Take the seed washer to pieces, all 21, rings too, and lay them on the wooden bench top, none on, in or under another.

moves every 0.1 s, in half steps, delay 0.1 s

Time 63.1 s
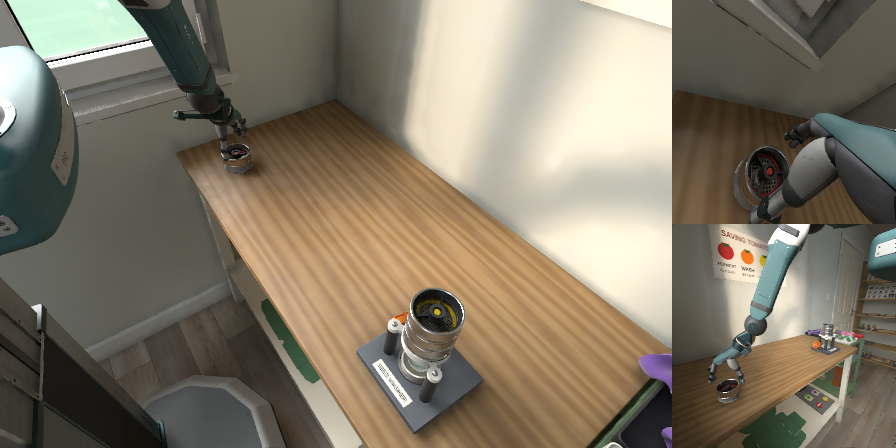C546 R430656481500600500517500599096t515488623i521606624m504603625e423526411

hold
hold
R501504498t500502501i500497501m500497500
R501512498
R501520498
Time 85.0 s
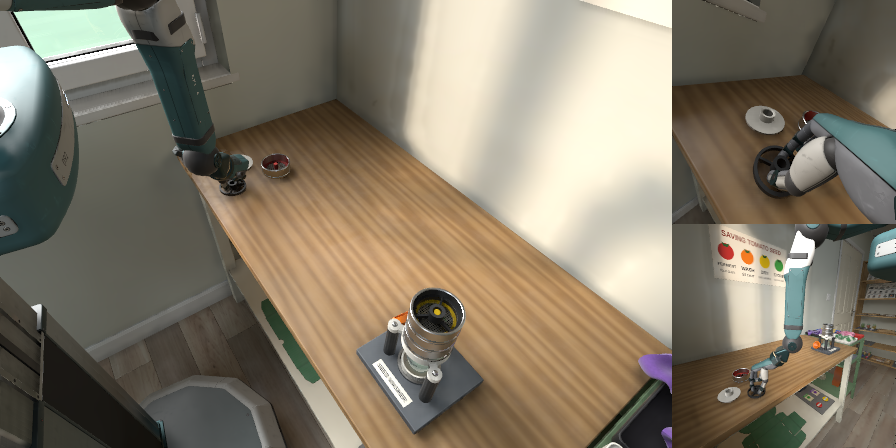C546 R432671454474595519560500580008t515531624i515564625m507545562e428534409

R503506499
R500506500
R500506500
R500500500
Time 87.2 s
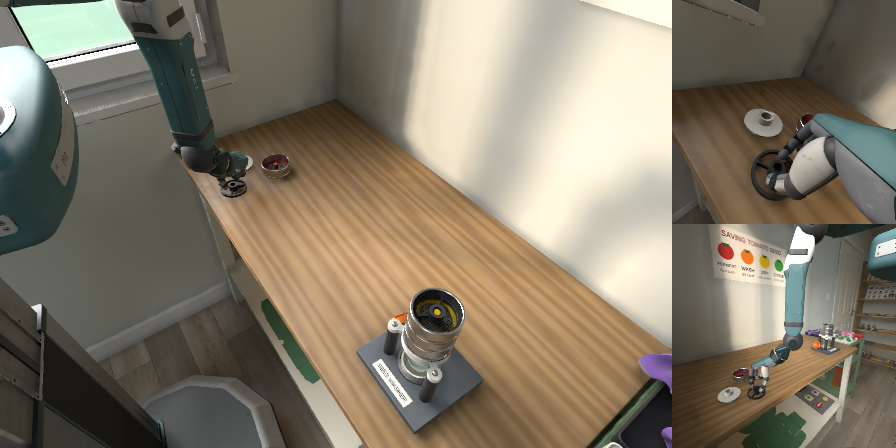C546 R432666454474595519560500580014t515527624i515568625m507544565e429532409

R524458522500504500500t500499500m500500503
R534472530500506500500m500500502
R543490535500508500500m500500502
R551498537500508500500
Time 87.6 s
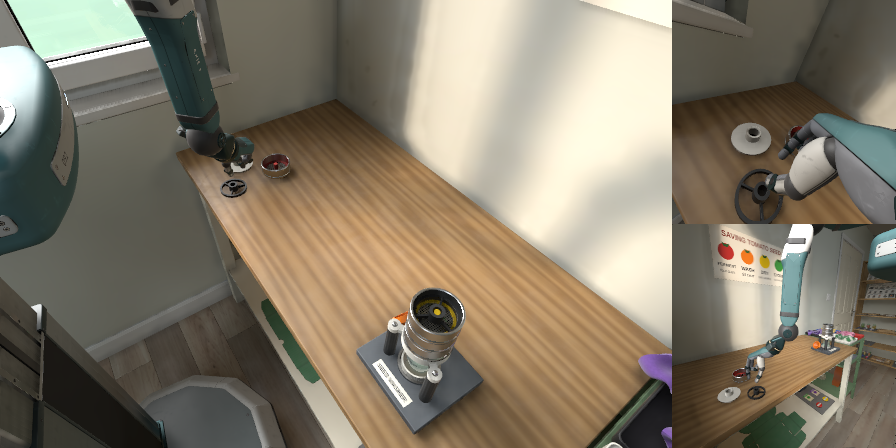C546 R437660459475595520562500578015t515526624i515568625m507544569e431524409

R553498536500508500500m500500502
R552498535500508500500m500500502
R552498535500508500500m499500502
R553498536500508500500m499500502
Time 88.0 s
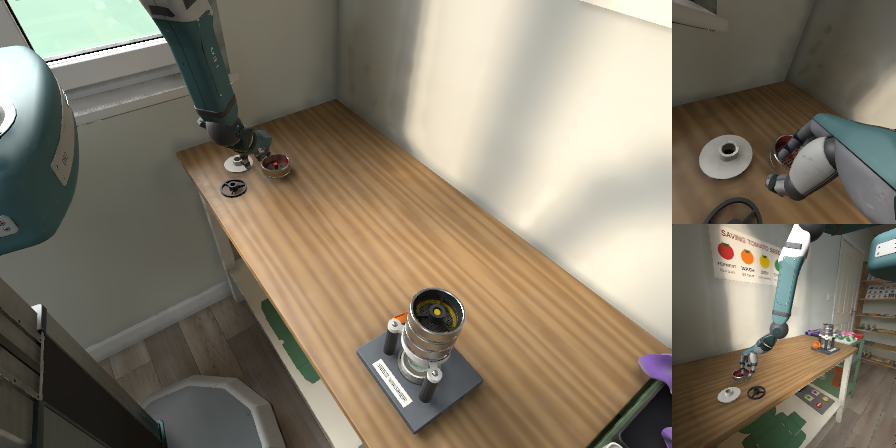C546 R448660467476595522567500574015t515526624i515568625m507543572e435526408

R553500536500508500500m500500502
R543504530
R532510520501504498500
R519514511
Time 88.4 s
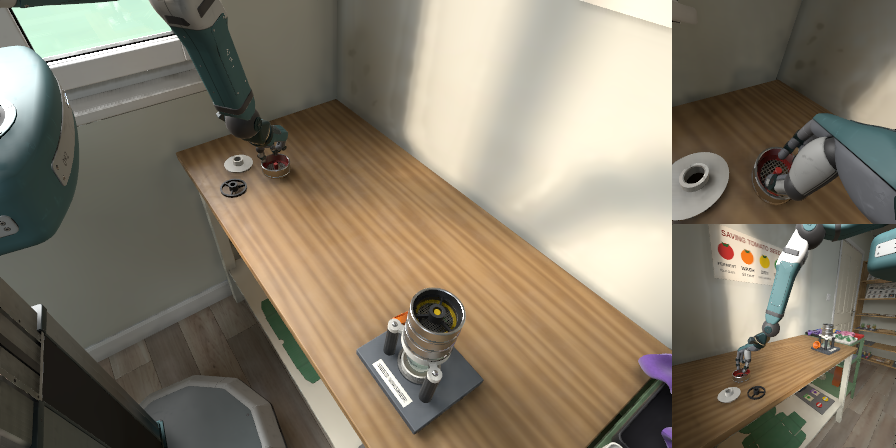C546 R457660474476595522570501571015t515526624i515568625m506543574e439530406

R508516502
R503510499
hold
hold
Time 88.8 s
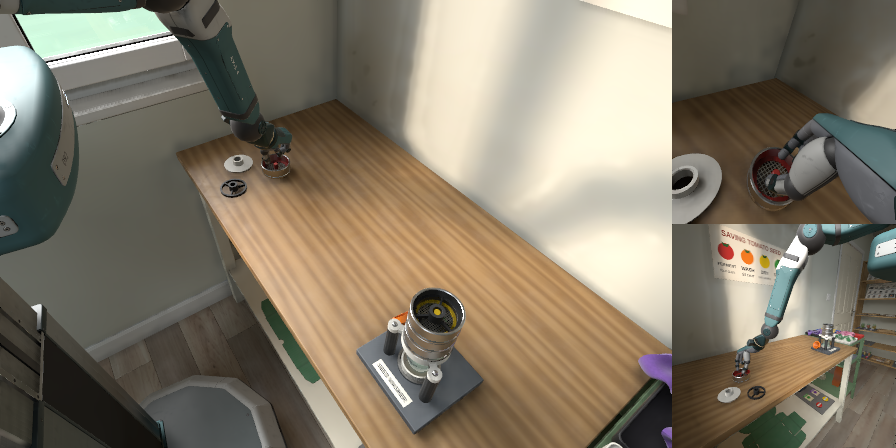C546 R459663474477595523570500571015t515526624i515568625m507543574e440534405

hold
R500500500t500501500i500499500
R502504501t501505499i501495499m500500499
R502508501t500501500i500499500m500500501
R503508499t500504499i500496499m500500499
R503508499t500498500i500501500m500500501
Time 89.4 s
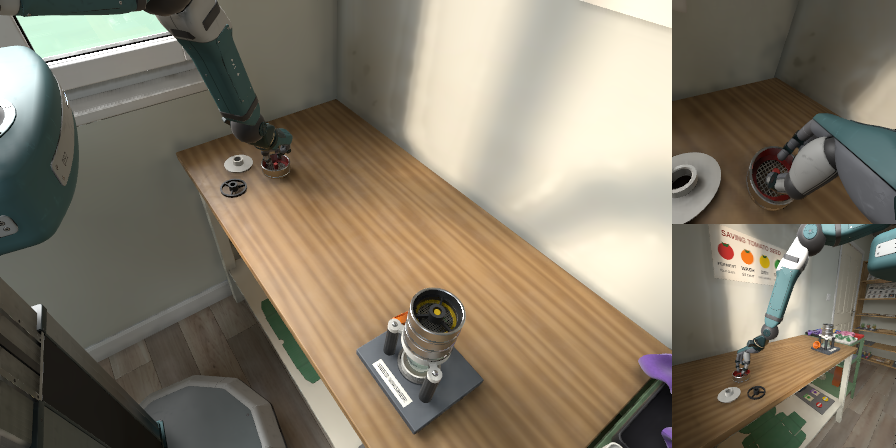C546 R459664474477595523571500571011t515529624i516565625m507543573e440535405

R501508498t500503500i500497500m500500499
R501508498t500505499i500495499m500500497
R503508499
R503508499t500498501i500501501m500500502
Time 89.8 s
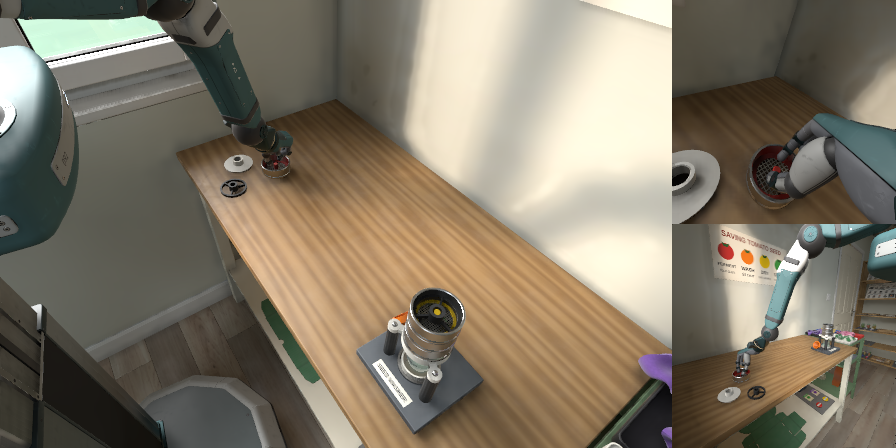C546 R459665474477595523571500571007t515531623i516563625m507543572e440537405

R502506501t500500501i500499500m500500502
R500506500t500498501i500502501m499500503
R501508498t500498501i500502501
R501508498
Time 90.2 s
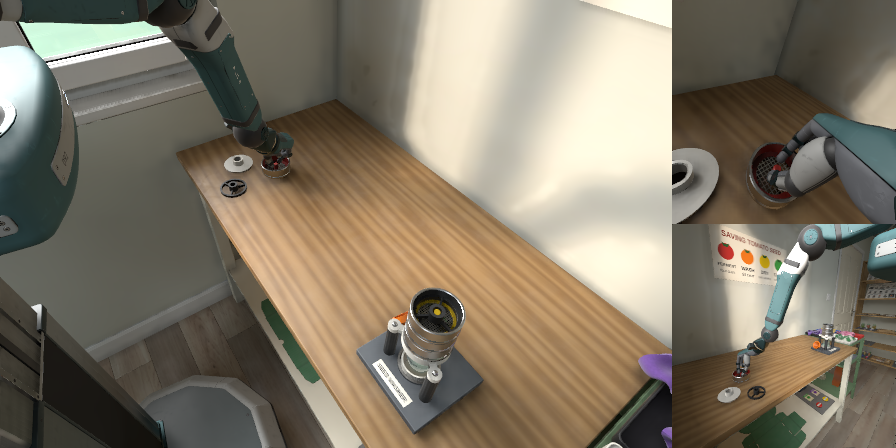C546 R460667474477595523571500571006t515532624i516561625m506543573e440539404

Ri499501500
hold
hold
Rt500506500i500495500
R501502498
